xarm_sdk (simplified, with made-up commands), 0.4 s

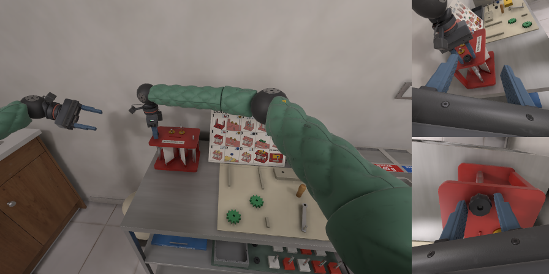R 911 86 1061, 0 -1 -100, 100 3 0, 41. L 855 301 1198, -11 -95 -31, -79 27 -55, 65. Base. Camera 154 -12 1567, 79 -17 -59, -20 -98 1
right.set_servo_cartesian([911.4, 85.5, 1061.4, 179.9, 0.4, 91.6])
right.set_gripper_position(315)
left.set_servo_cartesian([854.8, 301.1, 1197.6, -119.3, -51.2, -163.2])
left.set_gripper_position(505)
base.move(0.0, 0.0, 0.0)

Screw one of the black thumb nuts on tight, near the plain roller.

right.set_servo_cartesian([911.5, 85.9, 1061.9, 180.4, 0.7, 141.9])
left.set_servo_cartesian([855.0, 301.4, 1197.7, -119.2, -51.2, -163.2])
